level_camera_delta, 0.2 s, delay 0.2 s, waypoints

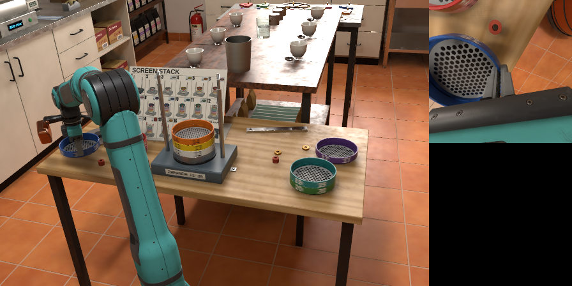R -546 806 1402, 0 100 0, 32 0 -95, 4. Base. Camera 876, -3 49 87, 100 6 0

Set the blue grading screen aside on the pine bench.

R494542500500504500496 B500500500
